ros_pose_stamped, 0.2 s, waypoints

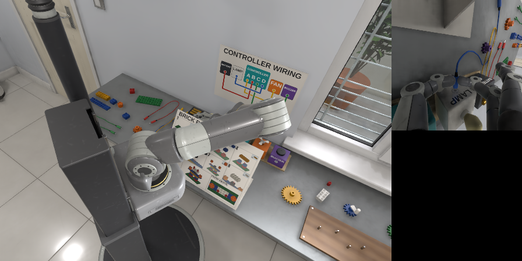R 465 249 44, -30 53 -79, -34 71 61, 3, tips 0 -15 159, 30 95 176, 0 12 160, -30 95 176. Base. Camera -70 -451 992, 38 56 -73, 85 -52 5
pose: {position: {x: 0.4651, y: 0.2489, z: 0.0439}, orientation: {x: 0.218, y: -0.920, z: -0.312, w: 0.091}}
gripper: {position: 0.0035}
thumb: {thumb_x: 0.0000, thumb_y: -0.0152, thumb_z: 0.1590}
index: {index_x: 0.0303, index_y: 0.0954, index_z: 0.1758}
middle: {middle_x: 0.0000, middle_y: 0.0116, middle_z: 0.1604}
ring: {ring_x: -0.0303, ring_y: 0.0948, ring_z: 0.1760}
base: {forward: 0.0000, left: 0.0000, turn_left: 0.000}

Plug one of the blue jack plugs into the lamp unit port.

pose: {position: {x: 0.4722, y: 0.2520, z: 0.0449}, orientation: {x: 0.219, y: -0.920, z: -0.312, w: 0.090}}
gripper: {position: 0.0000}
thumb: {thumb_x: 0.0000, thumb_y: 0.0028, thumb_z: 0.1468}
index: {index_x: 0.0303, index_y: 0.0959, index_z: 0.1755}
middle: {middle_x: 0.0000, middle_y: -0.0153, middle_z: 0.1405}
ring: {ring_x: -0.0303, ring_y: 0.0949, ring_z: 0.1760}
base: {forward: -0.0003, left: 0.0000, turn_left: 0.000}
